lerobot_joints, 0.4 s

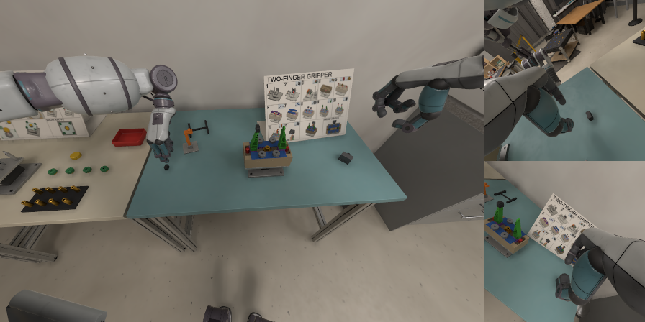R joints 124 77 -84 125 84 -66 25, 614 -297 300, 0 0 -100, 90 43 0, 13, tips 24 34 133, 26 82 135, 9 54 93. L joints 116 61 -102 100 119 -104 -129, 559 370 99, -5 -1 -100, 98 20 -5, 21, tips 22 -29 153, 22 -87 155, 9 -54 93. Torso joints 458. Base. Head 11 51. Camera 202 14 561, 62 12 -77, 18 -98 0
{"right_j1.pos": 123.9, "right_j2.pos": 77.0, "right_j3.pos": -84.3, "right_j4.pos": 125.1, "right_j5.pos": 84.3, "right_j6.pos": -66.4, "right_j7.pos": 25.4, "right_grip.pos": 11, "right_thumb_x.pos": 24.2, "right_thumb_y.pos": 34.2, "right_thumb_z.pos": 132.8, "right_index_x.pos": 25.7, "right_index_y.pos": 81.7, "right_index_z.pos": 135.1, "right_middle_x.pos": 8.9, "right_middle_y.pos": 54.4, "right_middle_z.pos": 92.7, "left_j1.pos": 115.8, "left_j2.pos": 61.5, "left_j3.pos": -102.2, "left_j4.pos": 99.7, "left_j5.pos": 118.7, "left_j6.pos": -104.3, "left_j7.pos": -129.2, "left_grip.pos": 18, "left_thumb_x.pos": 21.7, "left_thumb_y.pos": -29.0, "left_thumb_z.pos": 153.1, "left_index_x.pos": 22.2, "left_index_y.pos": -87.2, "left_index_z.pos": 154.9, "left_middle_x.pos": 8.8, "left_middle_y.pos": -54.4, "left_middle_z.pos": 93.0, "t1.pos": 458.3, "forward.pos": 0.0, "left.pos": 0.0, "turn_left.pos": 0.0, "pan.pos": 10.6, "tilt.pos": 50.7}

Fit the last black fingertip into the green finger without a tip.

{"right_j1.pos": 124.0, "right_j2.pos": 77.1, "right_j3.pos": -84.2, "right_j4.pos": 125.0, "right_j5.pos": 84.4, "right_j6.pos": -66.5, "right_j7.pos": 25.3, "right_grip.pos": 12, "right_thumb_x.pos": 24.3, "right_thumb_y.pos": 34.2, "right_thumb_z.pos": 132.8, "right_index_x.pos": 25.2, "right_index_y.pos": 82.4, "right_index_z.pos": 135.5, "right_middle_x.pos": 8.9, "right_middle_y.pos": 54.4, "right_middle_z.pos": 92.8, "left_j1.pos": 114.4, "left_j2.pos": 63.7, "left_j3.pos": -103.6, "left_j4.pos": 98.7, "left_j5.pos": 115.8, "left_j6.pos": -104.1, "left_j7.pos": -134.1, "left_grip.pos": 18, "left_thumb_x.pos": 21.7, "left_thumb_y.pos": -29.1, "left_thumb_z.pos": 153.1, "left_index_x.pos": 22.2, "left_index_y.pos": -87.5, "left_index_z.pos": 154.8, "left_middle_x.pos": 8.7, "left_middle_y.pos": -54.6, "left_middle_z.pos": 93.1, "t1.pos": 458.0, "forward.pos": 0.0, "left.pos": 0.0, "turn_left.pos": 0.0, "pan.pos": 10.6, "tilt.pos": 50.7}
